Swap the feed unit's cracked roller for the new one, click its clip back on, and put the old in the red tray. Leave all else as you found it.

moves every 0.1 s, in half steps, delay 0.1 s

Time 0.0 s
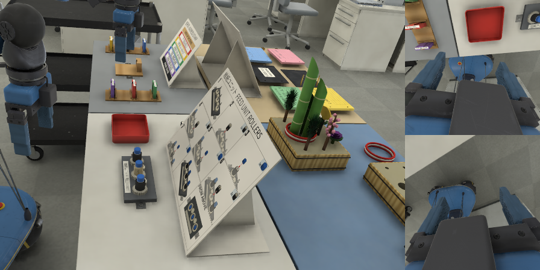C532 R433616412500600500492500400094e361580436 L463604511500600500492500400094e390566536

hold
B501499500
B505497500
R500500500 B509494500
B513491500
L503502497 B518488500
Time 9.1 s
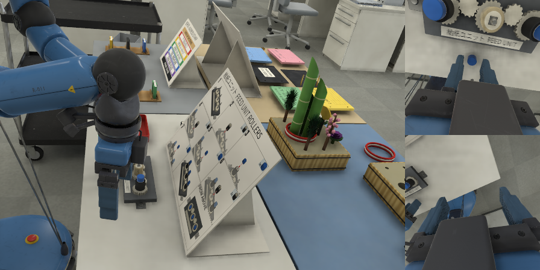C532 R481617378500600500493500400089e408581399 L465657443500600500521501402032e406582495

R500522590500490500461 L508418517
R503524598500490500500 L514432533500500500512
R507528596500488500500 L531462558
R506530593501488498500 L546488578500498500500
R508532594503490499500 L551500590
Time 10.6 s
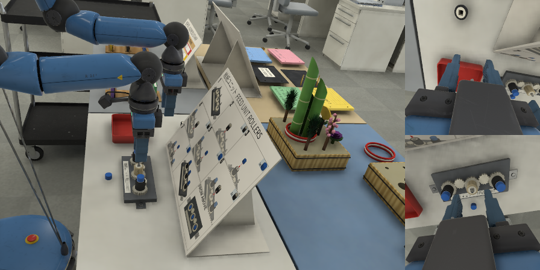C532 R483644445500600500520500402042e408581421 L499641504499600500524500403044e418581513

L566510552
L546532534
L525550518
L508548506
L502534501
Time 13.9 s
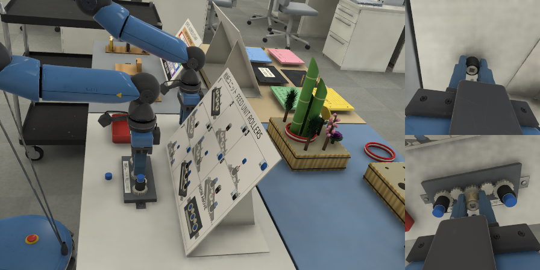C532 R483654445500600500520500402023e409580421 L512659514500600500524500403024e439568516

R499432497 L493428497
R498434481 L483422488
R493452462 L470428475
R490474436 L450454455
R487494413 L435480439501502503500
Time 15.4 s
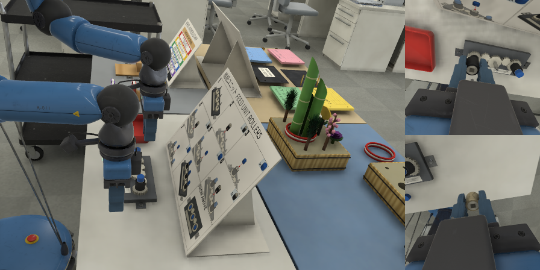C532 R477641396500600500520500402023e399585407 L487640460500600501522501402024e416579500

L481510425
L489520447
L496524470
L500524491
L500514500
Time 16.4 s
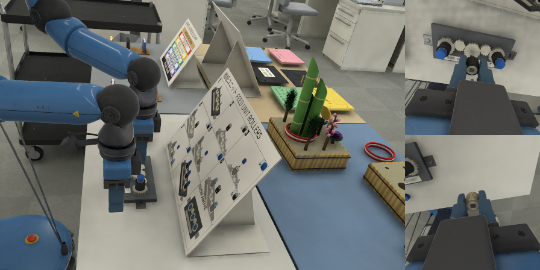C532 R478641396500600500520500402023e399585407 L484646445500600500521500402024e419576491

L499508502
L499510502
L500510500
L500510500
L500508500
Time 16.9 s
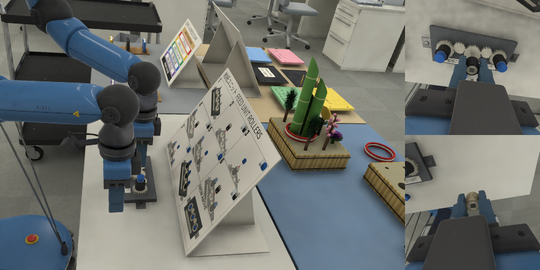C532 R478641396500600500520500402023e399585407 L484649445500600500520500402024e419575491

L500510500
L500510500
L500510500
L500512500
L499512502
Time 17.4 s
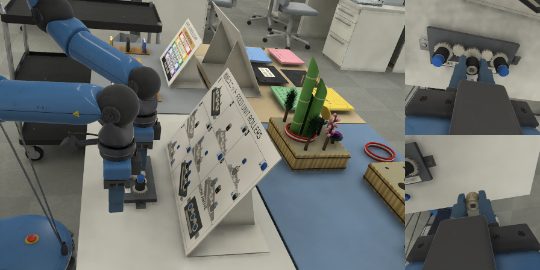C532 R478641396500600500520500402023e399585407 L484652445500600500520500402024e420575490

L499510502
L499510502
L499510502
L499510502
L500510500
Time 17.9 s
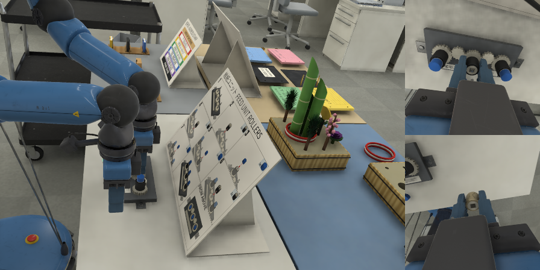C532 R478641396500600500520500402023e399585407 L484655445500600500520500402024e421575490

L500508500
hold
hold
L500502500500500500515
hold
hold
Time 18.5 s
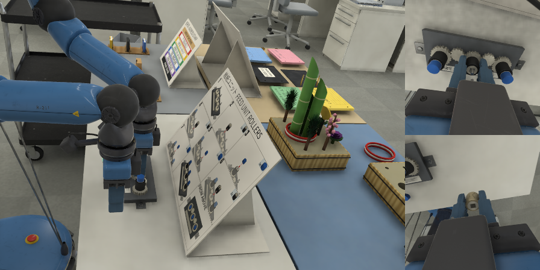C532 R478641396500600500520500402023e399585407 L484656445500600500520500402025e421574489

hold
hold
hold
L498492499
L498480499
L496462500
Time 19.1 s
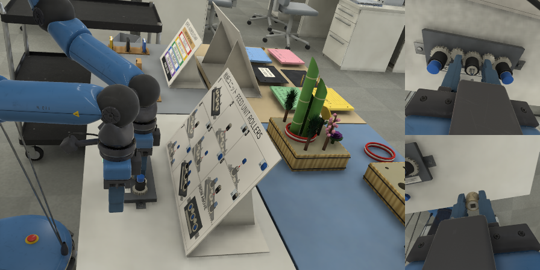C532 R478641396500600500520500402023e399585407 L484656445500600500520500402039e421574490

L494440499
L480440500500500500496
L461456498
L438482496
L421504495502500501506
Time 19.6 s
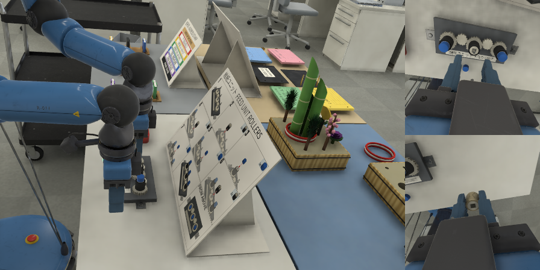C532 R478641396500600500520500402023e399585407 L479643445500600500520500402039e415578493

L427528495
L455552497
L481558498
L494542499
L500522500
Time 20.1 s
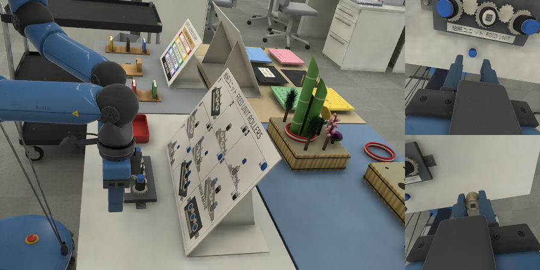C532 R477640396500600500520500402023e399585407 L465652443500600501520501402035e406582496

L500508500
hold
hold
hold
hold
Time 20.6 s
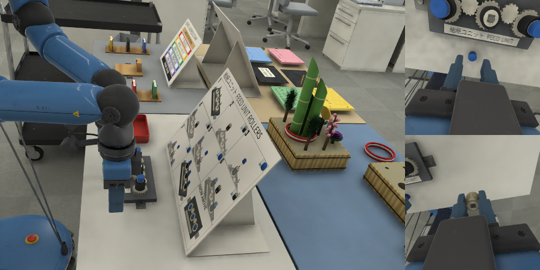C532 R478641396500600500520500402023e399585407 L465655443500600501520501402035e406582496

L502506501
L501514503
L499524502
L500528500
L500524500
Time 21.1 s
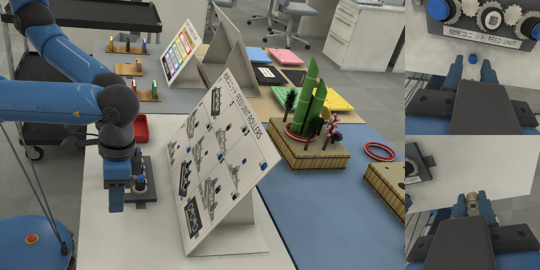C532 R478641396500600500520500402023e399585407 L465658444500600501520501402035e406582496

L500516500
L500510500
hold
hold
L500498500500500500465
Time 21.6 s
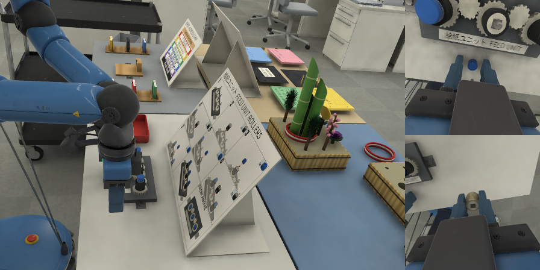C532 R478641396500600500520500402023e399585407 L465662444500600501520501402035e407581495

hold
hold
hold
hold
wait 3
L498490499
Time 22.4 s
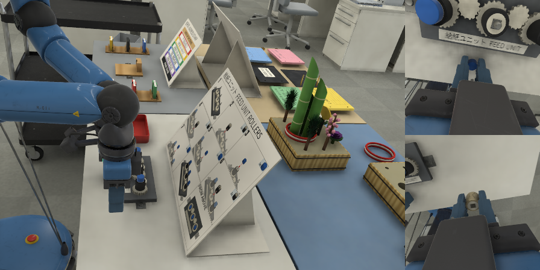C532 R478641396500600500520500402023e399585407 L465662444500600501520501402017e407581495

L498474499
L497450501
L500430500
L512426499
L529434500
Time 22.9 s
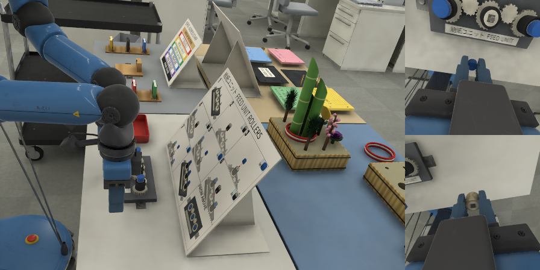C532 R478641396500600500520500402023e399585407 L465652444500600500520500402017e405582496

L556454502
L578476503
L573498505
L557512504
L533520504
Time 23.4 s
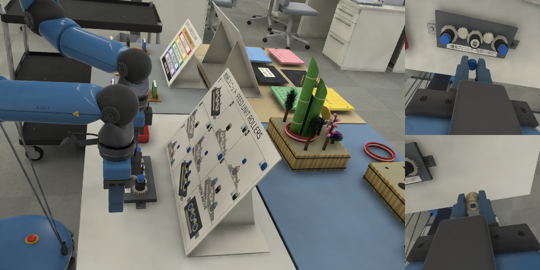C532 R478641396500600500520500402023e399585407 L480642444499600501520501402017e416577492

L510520502
L499512502
hold
L500500500
hold
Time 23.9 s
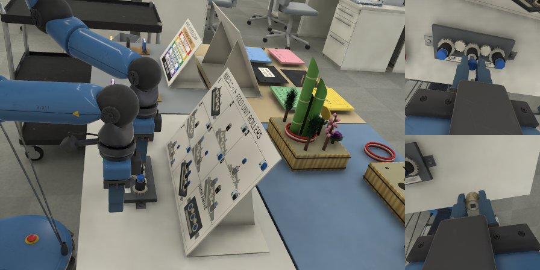C532 R477640396500600500520500402023e399585407 L484646445500600501520501402017e419575491

hold
L500504500
L502508501
L502508501
L500508500
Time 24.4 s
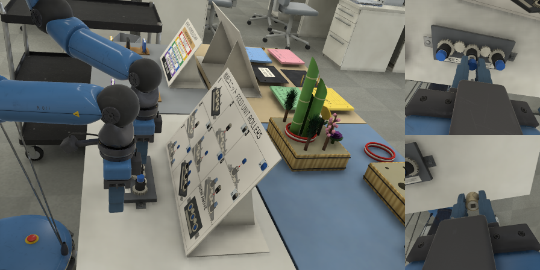C532 R478641396500600500520500402023e399585407 L484647445500600501520501402017e420575490

L498508499
L498506499
L497506501
L499510502
L499514502
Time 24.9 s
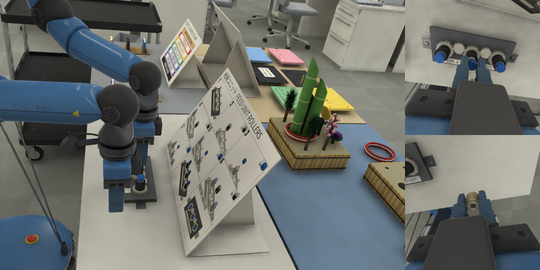C532 R478640396500600500520500402023e399585407 L484648445500600501520500402017e420575490

L500500500
hold
hold
hold
hold
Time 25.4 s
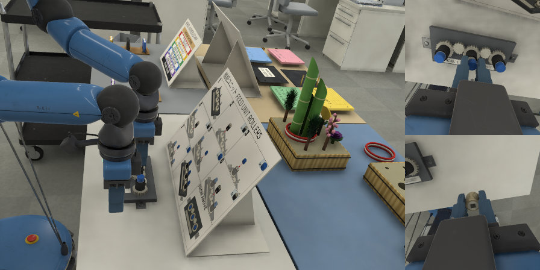C532 R478641396500600500520500402023e399585407 L485648445500600501520501402017e420575490

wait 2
L497502501
L497506503
L497508503
L497512503
L500500500500500500500
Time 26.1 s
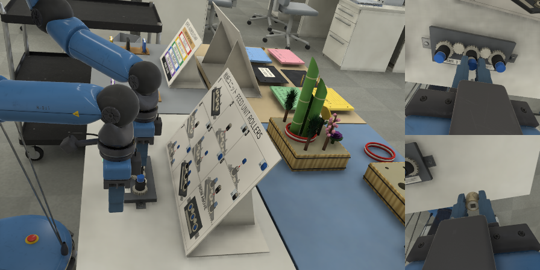C532 R478641396500600500520500402023e399585407 L484648445500600500520500402017e420575490

L499500502
hold
hold
hold
hold
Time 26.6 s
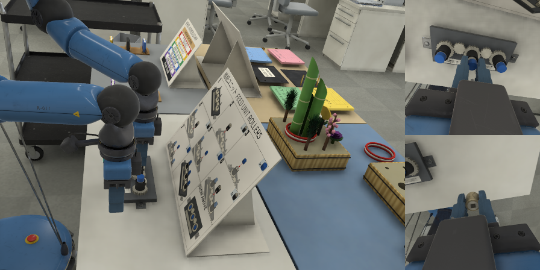C532 R478641396500600500520500402023e399585407 L484648445500600500520500402017e420575491

hold
L498500499
hold
L500504500
L500506500
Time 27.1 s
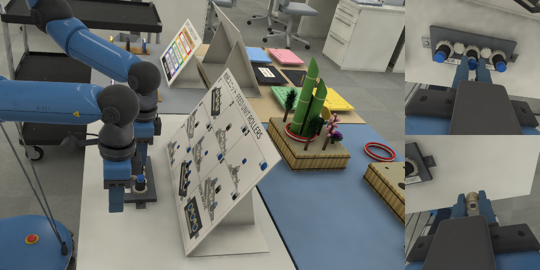C532 R478641396500600500520500402023e399585407 L484648445500600500520500402017e419575491

L500508500
L500510500
L500510500
L500510500
hold
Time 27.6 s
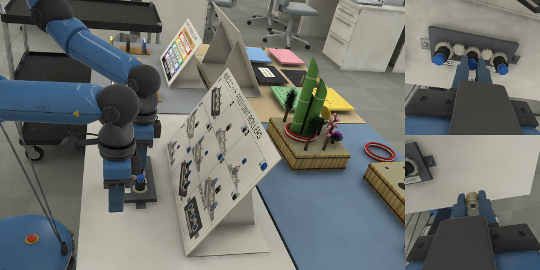C532 R478640396500600500520500402023e399585407 L484650445500600501520501402017e420575490

L500500500
hold
hold
hold
hold
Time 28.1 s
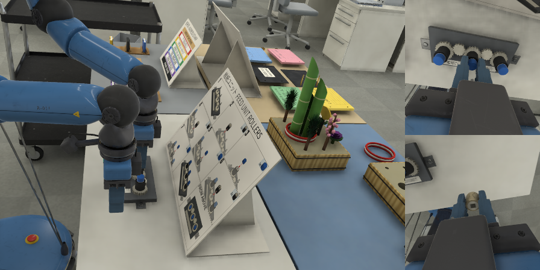C532 R478641396500600500520500402023e399585407 L484650445500600501520501402017e420575490

hold
L501500498499500502517
hold
hold
hold
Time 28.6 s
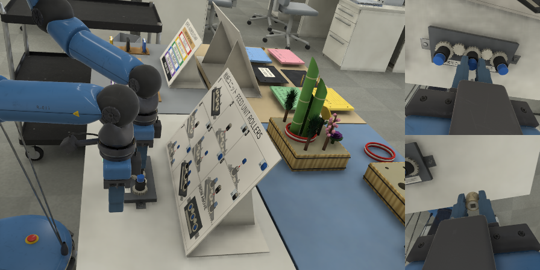C532 R478641396500600500520500402023e399585407 L484650445499600500520500402017e420575490

hold
hold
L499494502
L499484502
R499498506 L497468505
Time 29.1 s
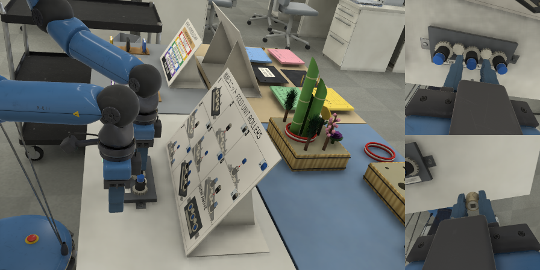C532 R478641396500600500520500402023e399585407 L484649445499600500520500402034e420575490

R499498517 L494450513
R495500535 L484450530500500500540
R490502559 L470468556500500500540
R487502582 L457484579500500500540
R482504597 L450490589500500500540
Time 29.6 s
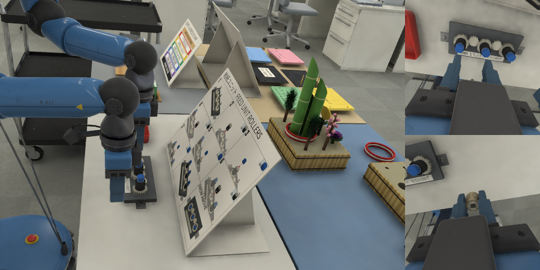C532 R476641406500600500520500402023e397585409 L479639454500600500520500402048e414580496

R483502604 L451494592502500501539
R486500606 L454496591
R488500602 L454496591
R491498597 L454496591
R492496593 L454496591
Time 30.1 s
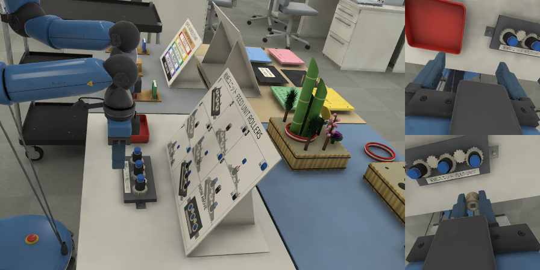C532 R472641434500600499520499402023e394586415 L466637479500600500520500402094e395587511

R491496595 L454496591
R491498601 L456496592
R490500603 L454494591
R491498601 L455492589
R490498599 L455492589
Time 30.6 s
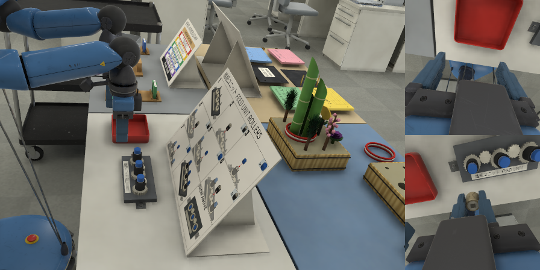C532 R469641462500600499520499402023e399584423 L453635504500600500520500402094e377588519

R488498598 L456492592
R487498600 L456494590
R487498600 L458496586
R488500598 L458496582
R490512584 L463496567
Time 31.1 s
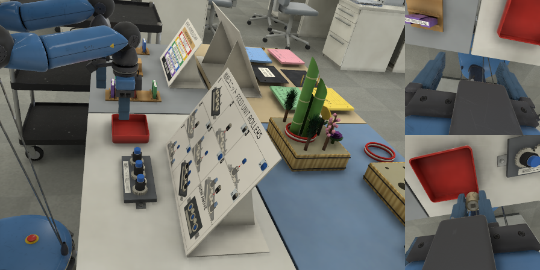C532 R466641490500600499520500402023e405579436 L441633529500600499520500402094e364586515

R495532559 L475498544
R498542534 L488500525
R499538513 L495500511
R497526501
R499512497
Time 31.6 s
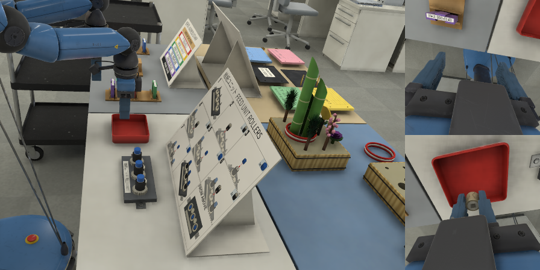C532 R464649501500600500520500402023e410572446 L436633537500600500520500402094e361586510

hold
R500498500
hold
hold
R508508497
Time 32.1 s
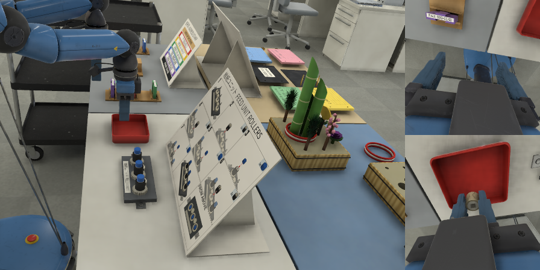C532 R464650501500600500520500402023e409573446 L436633537500600500520500402094e361586510

R515520496
R511536496
R503544497
R499538497
R500522500
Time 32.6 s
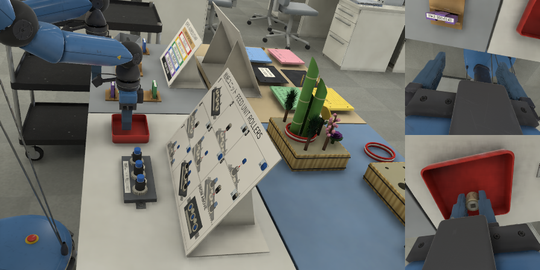C532 R466659500500600500520500402023e413569449 L436633537500600500520500402094e361586510

R498510499
hold
hold
R498500499500500500518
hold
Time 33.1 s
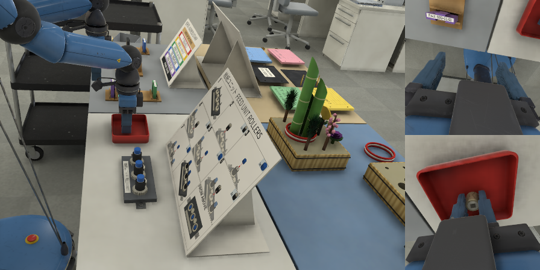C532 R466661500500600500520500402023e414568450 L436633537500600500520500402094e361586510

hold
hold
hold
R500500500
hold
